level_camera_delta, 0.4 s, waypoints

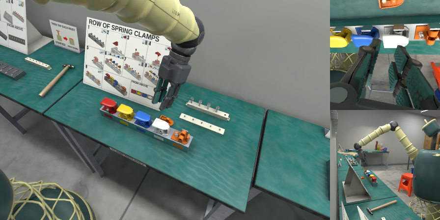R -3 471 430, -30 91 -28, 68 0 -74, 25. Base. Camera 637, 1 77 64, 100 -1 0

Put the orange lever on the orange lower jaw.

R500508508529437482500 B500500500
